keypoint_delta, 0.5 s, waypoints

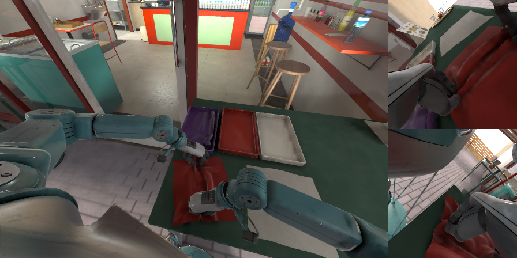R 25 522 126, 0 100 0, -99 0 12, 0, tips 15 44 122, 17 58 125, 5 55 124. L 5 524 309, 1 100 0, -100 1 -2, 7, tips 17 -43 118, 20 -59 122, 4 -70 123. Base. Head 28 46. Camera 537, 0 72 69, 100 0 0

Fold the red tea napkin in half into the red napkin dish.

R500501501501500499501501499t504523489i503480491m500491495 L493501500505501500491501500t499496501i500508499m500509499 B500500500
